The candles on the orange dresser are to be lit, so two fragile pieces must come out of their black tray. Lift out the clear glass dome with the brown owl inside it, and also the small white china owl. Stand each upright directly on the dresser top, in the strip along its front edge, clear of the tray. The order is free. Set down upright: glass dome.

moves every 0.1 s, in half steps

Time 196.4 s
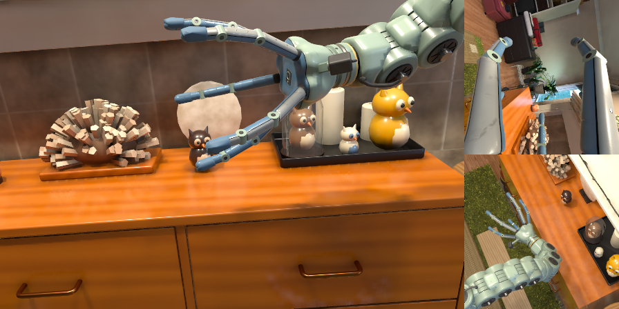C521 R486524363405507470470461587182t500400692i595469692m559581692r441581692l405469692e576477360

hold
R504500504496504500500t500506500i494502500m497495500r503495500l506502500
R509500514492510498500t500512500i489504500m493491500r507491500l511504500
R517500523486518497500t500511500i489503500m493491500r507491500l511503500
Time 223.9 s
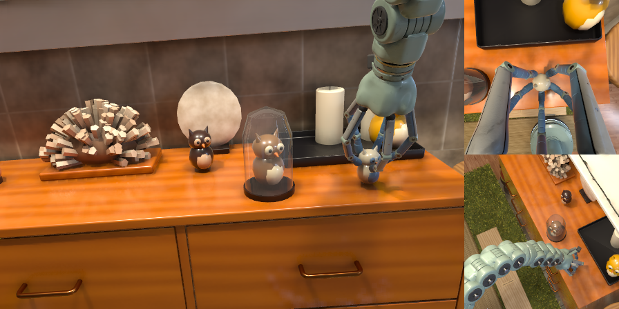C521 R563572416502591541555533423035t500476691i523492691m513518691r486520691l478493692e563458352

Rt500499500i501500500m501501500r499501500l499500500
Rt500498500i502499500m501502500r499502500l499500500
Rt500497500i503499500m502503500r498503500l497499500
Rt500492500i508497500m506508500r495507500l490497500
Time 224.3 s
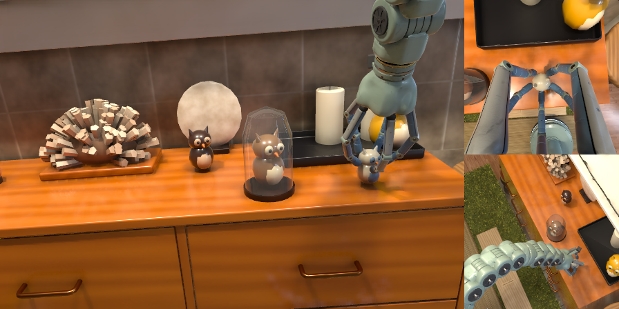C521 R563572416502591541555533423040t500473691i526492691m515520692r484522691l476492692e563458352

Rt500487500i513496500m509512499r492511500l486495499
Rt500488500i512496500m508511500r493510500l487496500
Ri507498500
Rl497499500
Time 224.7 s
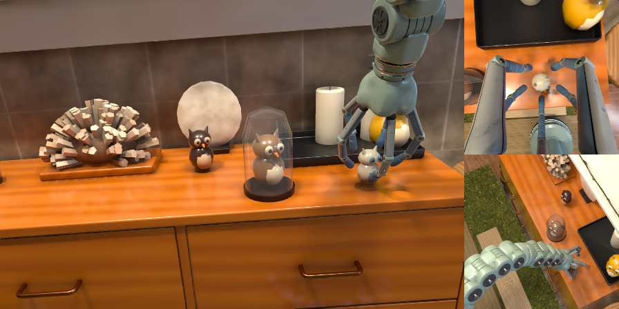C521 R563572416502591541555533423069t500459692i539487691m524533691r476533691l461487692e563458352

hold
R500488498
R500468494
R499442488
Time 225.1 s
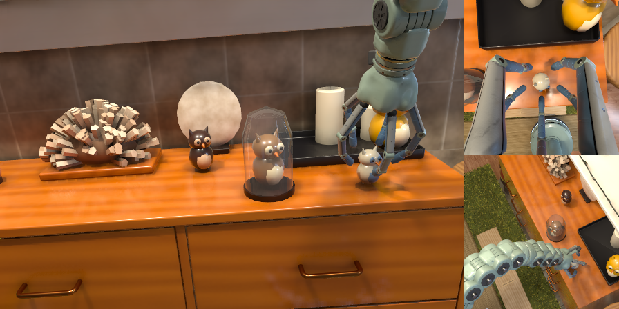C521 R563569416502591541555533423071t500458691i540487691m525534692r475534691l460487691e562455351

R501420484
R501408480498500498500
R503404478494500498500
R505412480492500498500
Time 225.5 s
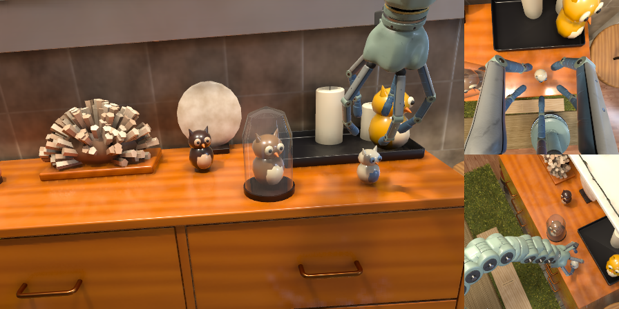C521 R564550411502591540555533423072t500458691i540487691m525534692r475534691l460487691e561438345

R507424482492500500500
R509442486494500500500
R507458490
R506476494496500498500
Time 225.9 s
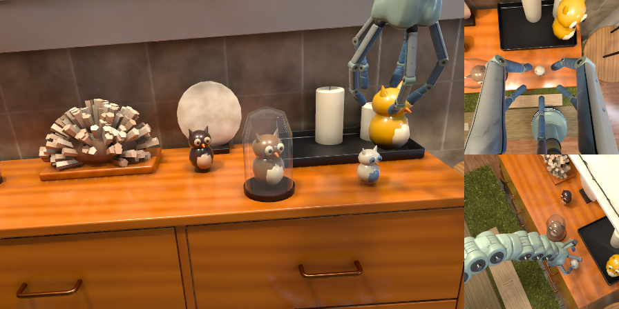C521 R565538408501593537555530422072t500458691i540487691m525534692r475534691l460487691e562428340

hold
hold
R500500500
hold
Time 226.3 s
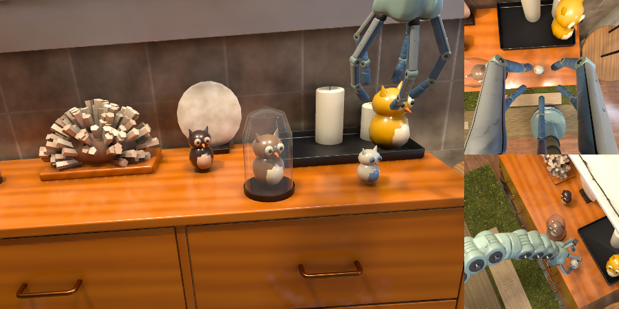C521 R565536407502593536556529422072t500458691i540487691m525534692r475534691l460487691e562427340

hold
hold
hold
hold
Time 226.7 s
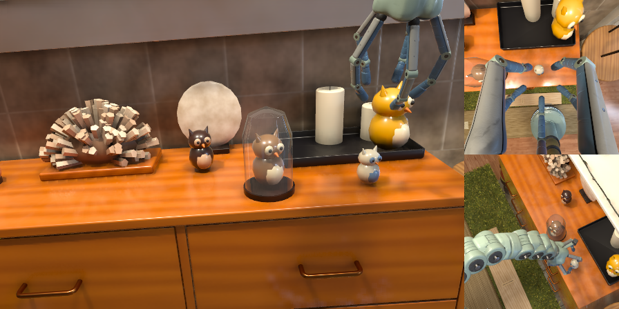C521 R565536407502593536556529422072t500458691i540487691m525534692r475534691l460487691e562427340

hold
hold
hold
hold
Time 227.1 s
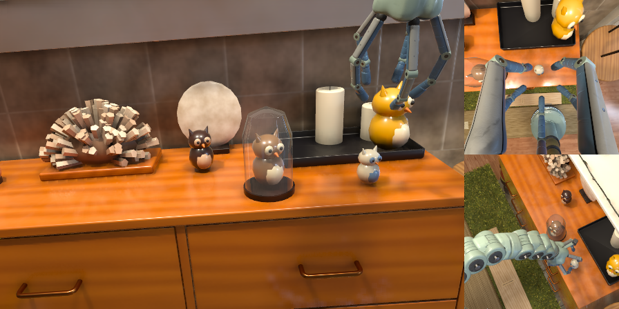C521 R565536407502593536556529422072t500458691i540487691m525534692r475534691l460487691e562427340

done
